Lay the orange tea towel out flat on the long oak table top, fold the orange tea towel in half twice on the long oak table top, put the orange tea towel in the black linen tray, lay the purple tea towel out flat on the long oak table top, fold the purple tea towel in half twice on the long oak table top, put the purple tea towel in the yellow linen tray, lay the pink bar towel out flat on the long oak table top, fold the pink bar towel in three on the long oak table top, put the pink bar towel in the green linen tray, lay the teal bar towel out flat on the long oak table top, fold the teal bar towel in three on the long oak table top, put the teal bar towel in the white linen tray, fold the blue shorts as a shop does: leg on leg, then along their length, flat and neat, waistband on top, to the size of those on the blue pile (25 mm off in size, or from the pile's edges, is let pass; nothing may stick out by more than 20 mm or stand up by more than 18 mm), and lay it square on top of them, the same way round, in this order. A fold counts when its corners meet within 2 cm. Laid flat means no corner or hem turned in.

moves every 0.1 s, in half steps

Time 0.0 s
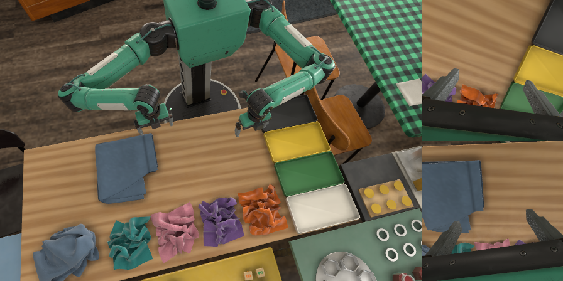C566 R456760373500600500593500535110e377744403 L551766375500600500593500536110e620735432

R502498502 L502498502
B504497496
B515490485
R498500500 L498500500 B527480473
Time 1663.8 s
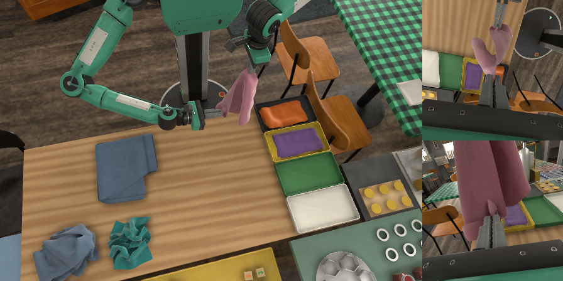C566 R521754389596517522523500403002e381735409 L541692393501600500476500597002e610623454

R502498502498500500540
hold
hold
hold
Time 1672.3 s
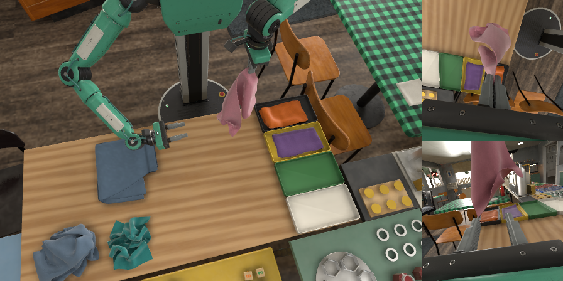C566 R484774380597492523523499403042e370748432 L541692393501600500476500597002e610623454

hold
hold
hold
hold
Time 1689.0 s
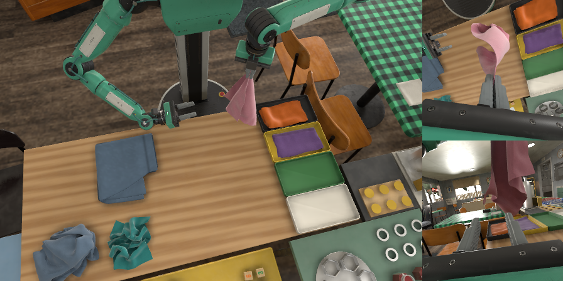C566 R494774408596476517517500401042e369755447 L541700394500600500596500471002e620646443

R537492548501502494500
R550486525
R557484514e530520485
R555484513500500500500e530520481 L502500500
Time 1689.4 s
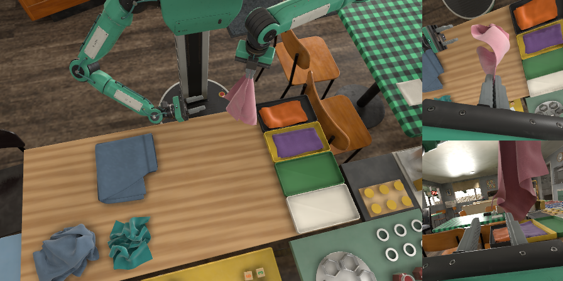C566 R505772413595474516516500401042e373760448 L541700394500600500596500471002e620646443

R553484513e530520483
R549486511e530518483
R531490507
R512496505
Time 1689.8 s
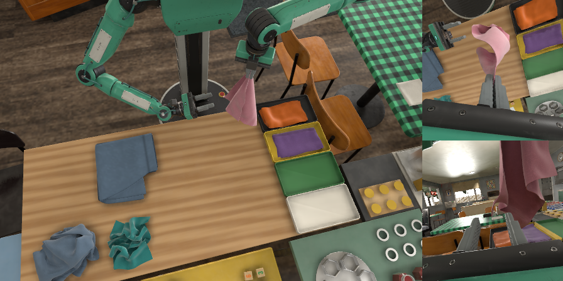C566 R513770414595474516516500401042e378764445 L541700394500600500596500471002e620646443

hold
hold
hold
hold
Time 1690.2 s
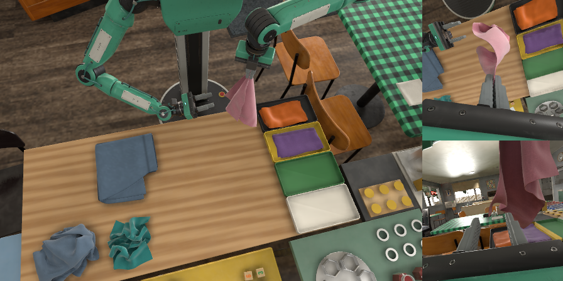C566 R513770415595474516516500401042e378764445 L541700394500600500596500471002e620646443

hold
hold
R498500502
hold
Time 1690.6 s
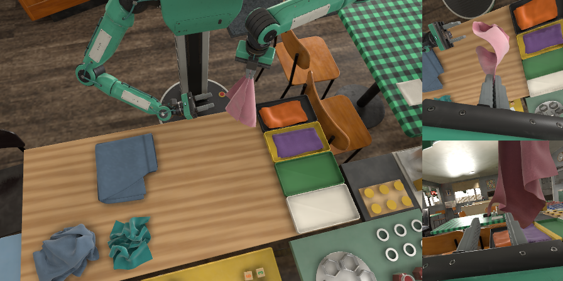C566 R513770415595474516516500401042e378764445 L541700394500600500596500471002e620646443

R500498502
hold
hold
hold
hold
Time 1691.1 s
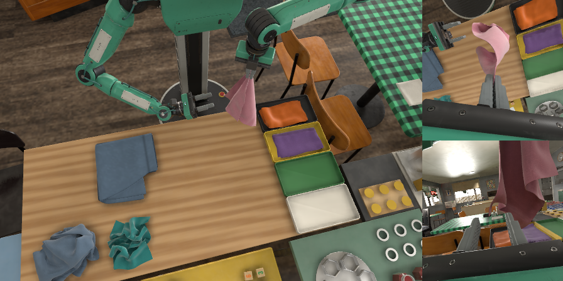C566 R513770415595474516516500401042e378764445 L541700394500600500596500471002e620646443

hold
hold
hold
hold
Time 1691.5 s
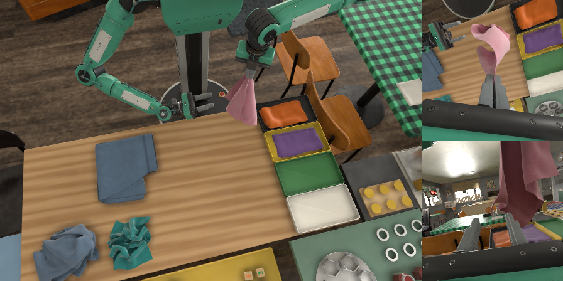C566 R513770415595474516516500401042e378764445 L541700394500600500596500471002e620646443

hold
hold
hold
hold
R518494506
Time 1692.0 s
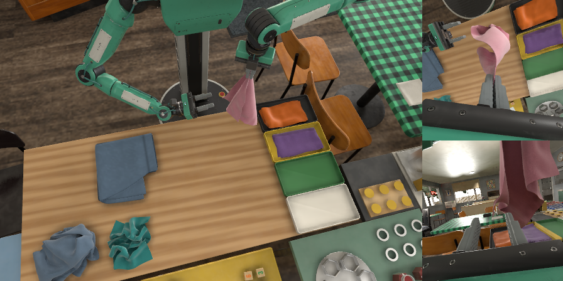C566 R513770415595474516516500401042e378764445 L541700394500600500596500471002e620646443

R535488510
R543486510
R541486510
R541488510
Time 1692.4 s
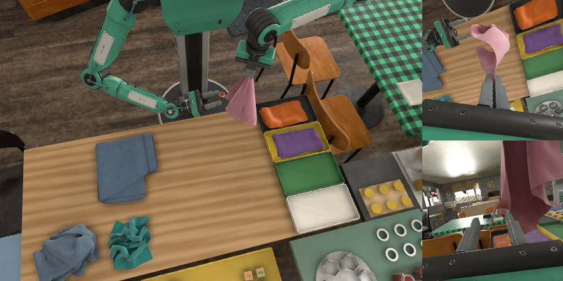C566 R522767416595474516516500401042e384767443 L541700394500600500596500471002e620646443

R539488510
R523492506
hold
R500500502
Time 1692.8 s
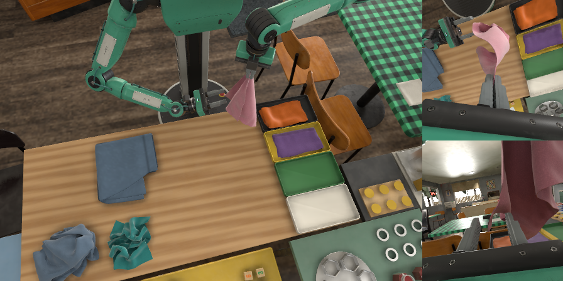C566 R526766417595474516516500401042e388769442 L541700394500600500596500471002e620646443

hold
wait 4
R506498505
R509498507
R510498505
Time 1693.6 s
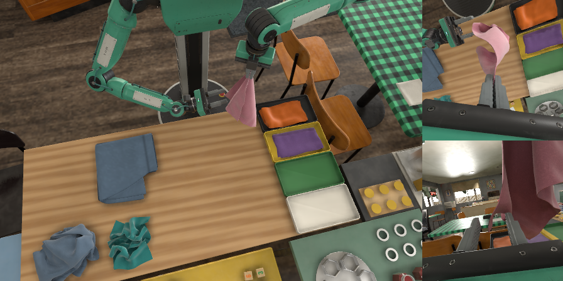C566 R527766418595474516516500401042e388769442 L541700394500600500596500471002e620646443

hold
hold
hold
hold
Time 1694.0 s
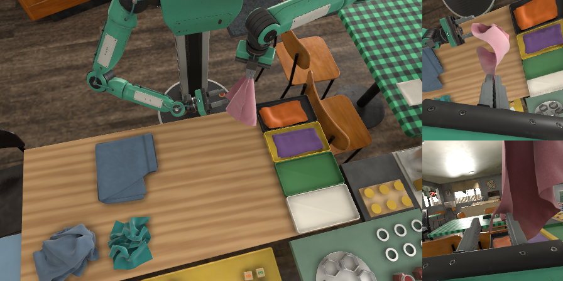C566 R528766418595474516516500401042e389769441 L541700394500600500596500471002e620646443

hold
hold
R500500502500500500497
R500500502500500500508
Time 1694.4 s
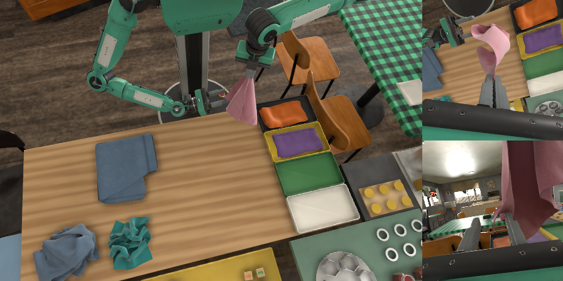C566 R528766418595474516516500401039e389769441 L541700394500600500596500471002e620646443

R500498504500500500497
hold
R500498502500500500497
hold
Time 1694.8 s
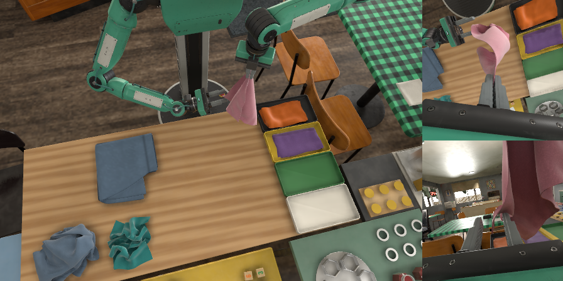C566 R528766418595474516516500401033e389769442 L541700394500600500596500471002e620646443

R500498502500500500497
hold
R500498502498500500497
hold
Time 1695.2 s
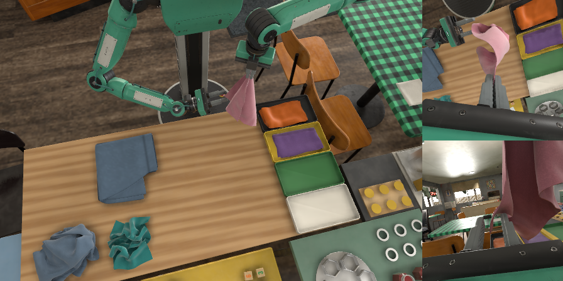C566 R528766418595474516516500401027e389769441 L541700394500600500596500471002e620646443

R500500502500500500497
hold
R500498502500500500497
hold
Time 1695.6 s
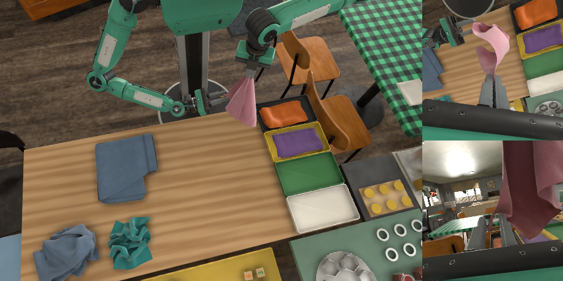C566 R528766418595474516516500401021e389769442 L541700394500600500596500471002e620646443

R500498502500500500497
hold
R500500502500500500497
hold
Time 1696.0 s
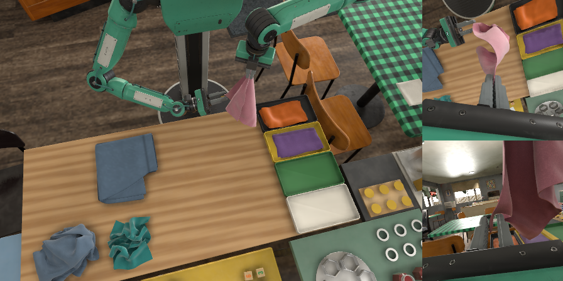C566 R528766418595474516516500401015e389769442 L541700394500600500596500471002e620646443

R500498502500500500497
hold
R500498502500500500497
hold
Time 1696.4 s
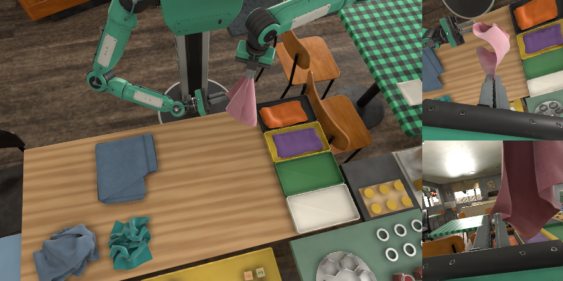C566 R528766418595474516516500401009e389769442 L541700394500600500596500471002e620646443

R500498502500500500497
hold
R500498504498500500497
hold
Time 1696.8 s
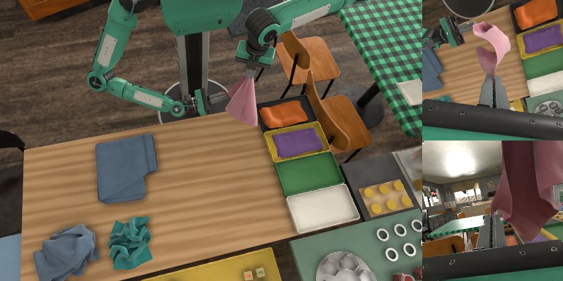C566 R528766418595474516516500401002e389769442 L541700394500600500596500471002e620646443

R500500502500500500500
R500500502500500500508
hold
hold
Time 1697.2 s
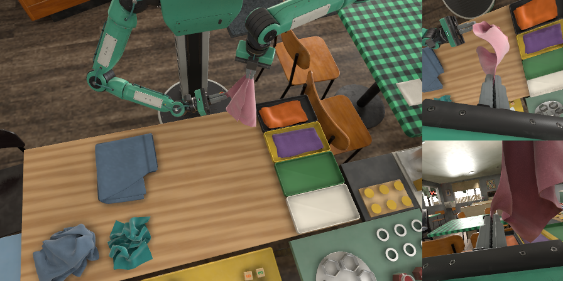C566 R528766418595474516516499401002e389769442 L541700394500600500596500471002e620646443

hold
hold
hold
hold
